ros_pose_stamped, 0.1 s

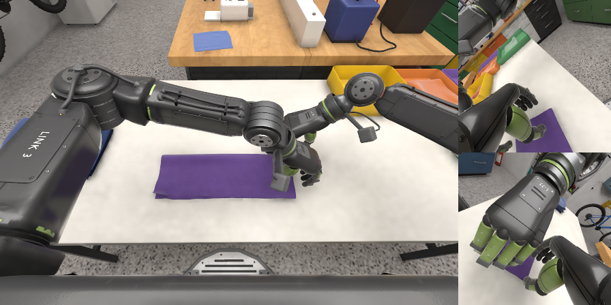R 415 -172 61, 0 3 -100, -1 100 3, 43, tips 15 18 124, 21 76 125, 4 76 125, -12 77 122, -28 79 109. L 316 -166 62, 0 0 -100, -1 100 0, 44, tips 15 -18 124, 21 -76 125, 4 -76 125, -13 -77 122, -28 -79 109. Base. Head 0 55. Camera 94 -2 510, 57 0 -82, 0 -100 0
right_pose: {position: {x: 0.4148, y: -0.1723, z: 0.0614}, orientation: {x: 0.004, y: -1.000, z: -0.014, w: 0.002}}
right_gripper: {position: 0.0430}
right_thumb: {thumb_x: 0.0150, thumb_y: 0.0179, thumb_z: 0.1244}
right_index: {index_x: 0.0210, index_y: 0.0757, index_z: 0.1252}
right_middle: {middle_x: 0.0041, middle_y: 0.0761, middle_z: 0.1254}
right_ring: {ring_x: -0.0123, ring_y: 0.0768, ring_z: 0.1215}
right_little: {little_x: -0.0279, little_y: 0.0789, little_z: 0.1087}
left_pose: {position: {x: 0.3160, y: -0.1665, z: 0.0625}, orientation: {x: -0.006, y: 1.000, z: 0.002, w: 0.000}}
left_gripper: {position: 0.0435}
left_thumb: {thumb_x: 0.0148, thumb_y: -0.0175, thumb_z: 0.1242}
left_index: {index_x: 0.0208, index_y: -0.0758, index_z: 0.1253}
left_middle: {middle_x: 0.0037, middle_y: -0.0763, middle_z: 0.1251}
left_ring: {ring_x: -0.0125, ring_y: -0.0768, ring_z: 0.1218}
left_little: {little_x: -0.0277, little_y: -0.0787, little_z: 0.1093}
base: {forward: 0.0000, left: 0.0000, turn_left: 0.000}
head: {pan: -0.001, tilt: 0.961}

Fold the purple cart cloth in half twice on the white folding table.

right_pose: {position: {x: 0.4138, y: -0.1752, z: 0.0462}, orientation: {x: 0.004, y: -1.000, z: -0.019, w: -0.002}}
right_gripper: {position: 0.0429}
right_thumb: {thumb_x: 0.0148, thumb_y: 0.0175, thumb_z: 0.1243}
right_index: {index_x: 0.0211, index_y: 0.0764, index_z: 0.1252}
right_ring: {ring_x: -0.0123, ring_y: 0.0774, ring_z: 0.1215}
right_little: {little_x: -0.0278, little_y: 0.0796, little_z: 0.1088}
left_pose: {position: {x: 0.3159, y: -0.1714, z: 0.0484}, orientation: {x: -0.005, y: 1.000, z: 0.005, w: 0.000}}
left_gripper: {position: 0.0437}
left_thumb: {thumb_x: 0.0148, thumb_y: -0.0172, thumb_z: 0.1240}
left_index: {index_x: 0.0209, index_y: -0.0757, index_z: 0.1253}
left_middle: {middle_x: 0.0037, middle_y: -0.0762, middle_z: 0.1251}
left_ring: {ring_x: -0.0126, ring_y: -0.0774, ring_z: 0.1217}
left_little: {little_x: -0.0277, little_y: -0.0786, little_z: 0.1094}
base: {forward: -0.0001, left: 0.0000, turn_left: 0.000}
